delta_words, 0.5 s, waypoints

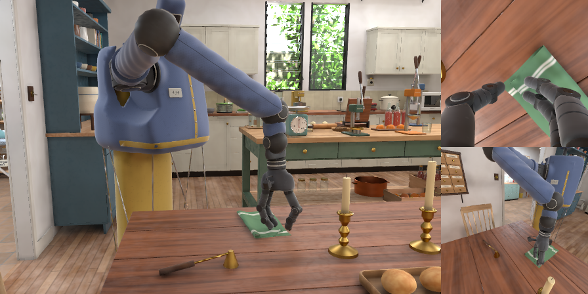R 190 427 1132, 7 100 -6, -79 9 60, 34, tips 0 -29 176, 15 28 178, -15 27 178. Camera 464, 0 16 99, 100 0 0

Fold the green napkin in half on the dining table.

R right 1 down 3 tipaway 0 open 1t500500500i500501500m500500500
